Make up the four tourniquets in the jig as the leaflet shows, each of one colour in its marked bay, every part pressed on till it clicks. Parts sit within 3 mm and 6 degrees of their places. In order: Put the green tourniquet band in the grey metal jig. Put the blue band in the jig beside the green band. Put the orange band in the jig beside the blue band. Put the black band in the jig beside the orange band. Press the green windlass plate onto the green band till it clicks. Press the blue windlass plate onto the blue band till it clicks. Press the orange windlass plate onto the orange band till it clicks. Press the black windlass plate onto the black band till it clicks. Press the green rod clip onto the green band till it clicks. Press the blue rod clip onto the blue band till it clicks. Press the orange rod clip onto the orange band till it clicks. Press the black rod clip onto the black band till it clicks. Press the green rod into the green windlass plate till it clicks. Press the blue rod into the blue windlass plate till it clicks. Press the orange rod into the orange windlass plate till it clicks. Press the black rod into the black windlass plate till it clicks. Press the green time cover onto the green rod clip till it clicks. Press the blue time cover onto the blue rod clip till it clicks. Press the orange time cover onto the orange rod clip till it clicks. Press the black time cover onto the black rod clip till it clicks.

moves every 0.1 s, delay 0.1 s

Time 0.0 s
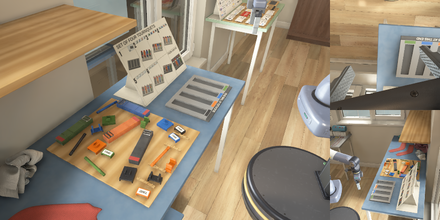C540 R603608521500600500481500402110e667528470

hold
B502502499
B507506497
B514513495
R499500499 B522519492
B529525489
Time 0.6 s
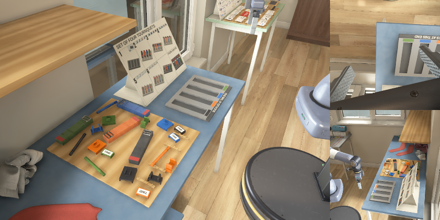C540 R598608518500600500480500402110e661528466

B535530487
B540535485
B543538483
B547541481
B551543481
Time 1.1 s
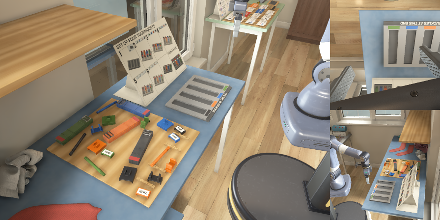C540 R576608510500600500474500403110e636528454

B552544480
B552545480
B550544481
B549542481
B546539482
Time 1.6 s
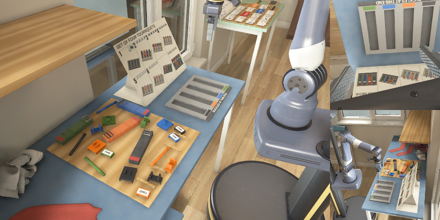C540 R548608501500600500467500406110e604528441

B542536484
B537532486
B531528488
B524522491
B518515493
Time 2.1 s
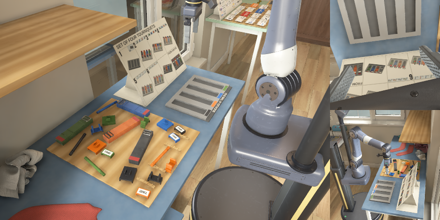C540 R530608496500600500463500407110e584528434

B511509496
hold
hold
hold
hold
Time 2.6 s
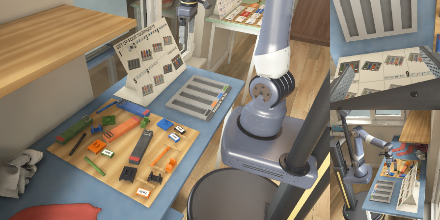C540 R526608495500600500462500408110e578528432

hold
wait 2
R500504500e500505500
R500512500e500512500
R501518500e500518500
R501523500e500520500
